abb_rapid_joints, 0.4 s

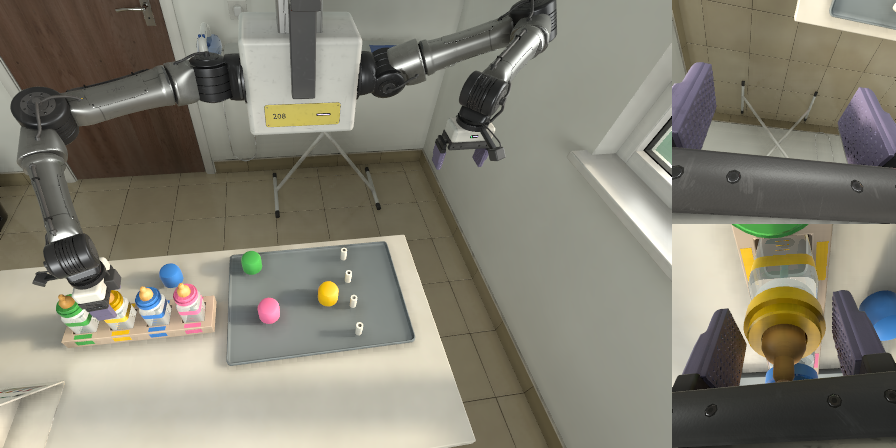R joints 98 68 -120 90 93 -67 105, 500 -494 134, 0 0 -100, -100 -9 0, 66. L joints -16 116 26 130 114 -80 47, 355 346 370, 0 0 -100, 0 -100 0, 94. Torso joints 346. Base. Camera 1008 -81 940, -64 14 -76, 15 99 5
T_ROB_R: MoveAbsJ [97.5,68.0,-119.5,90.0,93.1,-67.2,105.4], vmax, fine, tool0;
T_ROB_R: g_MoveTo 66.2;
T_ROB_L: MoveAbsJ [-15.9,116.1,25.8,130.1,114.4,-79.9,47.5], vmax, fine, tool0;
T_ROB_L: g_MoveTo 94.0;
Set_torso [345.8];
Set_base [0.0,0.0,0.0];

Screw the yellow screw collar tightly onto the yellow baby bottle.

T_ROB_R: MoveAbsJ [96.8,68.0,-118.5,89.7,93.1,-67.7,52.4], vmax, fine, tool0;
